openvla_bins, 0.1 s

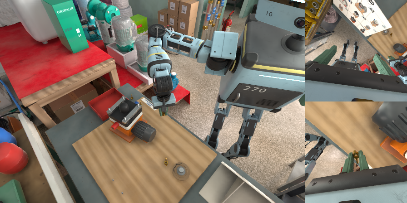R 58 63 862, 5 68 73, -98 18 -11, 17. L 424 8 369, 3 67 74, -96 -19 21, 110. Base. Camera 772, -3 -67 -74

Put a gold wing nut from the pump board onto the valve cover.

122 117 115 128 122 122 0 128 128 128 128 128 128 255 128 128 128
